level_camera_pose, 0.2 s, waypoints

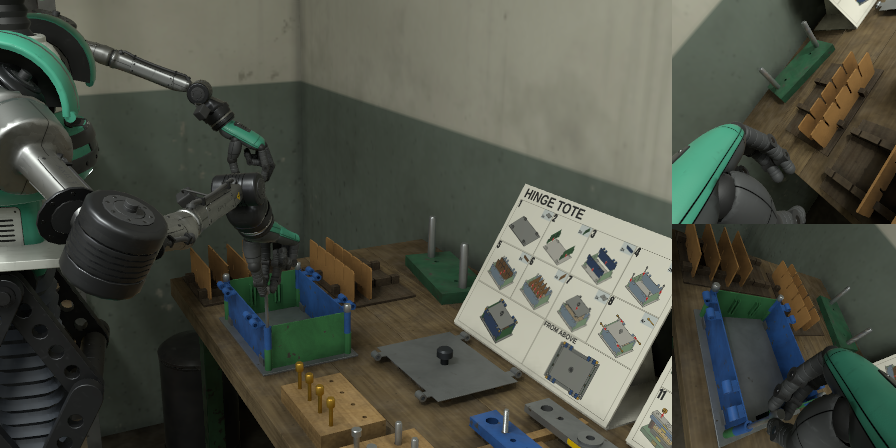R -118 509 1253, 2 100 1, 35 -1 94, 4, tips 15 35 124, 24 55 125, 6 54 125, -10 42 56, -22 42 51. L -194 462 1763, 0 100 0, -100 0 1, 31, tips 15 -24 124, 23 -70 125, 6 -70 125, -10 -40 66, -21 -39 59. Base. Camera 664, 0 31 95, 100 0 0
R470627563502600501535499594004t500500500i500500500m500500500r500500500l500500500 L451616691500600500400500501031t500500500i500500500m500500500r500500500l500500500 B500500500

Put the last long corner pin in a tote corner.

R470628563502600501535499594000t501512495i498492497m499493496l501499500 Lr500499500
